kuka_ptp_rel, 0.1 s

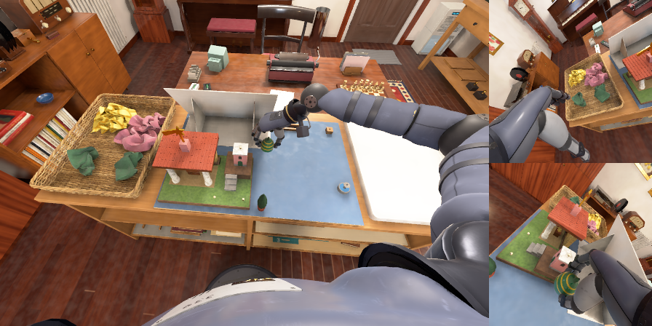R joints 68 54 -83 98 92 -48 -29, 527 -177 193, 0 0 -100, 41 91 0, 39, tips 15 18 124, 23 72 126, 6 71 125, -10 43 56, -22 42 51. L joints 6 72 39 117 79 -103 16, 398 463 464, 0 0 -100, -100 0 0, 96, tips 15 12 123, 21 -106 124, 4 -106 125, -13 -107 122, -28 -104 102. Torso joints 835. Base. Head -11 56. Camera 120 -14 714, 55 -11 -83, -20 -98 0

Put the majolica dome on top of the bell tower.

R: PTP_REL {A1 0.42, A2 -1.74, A3 0.00, A4 -0.43, A5 -1.10, A6 -0.30, A7 1.78}
R: GRIP(23.9)
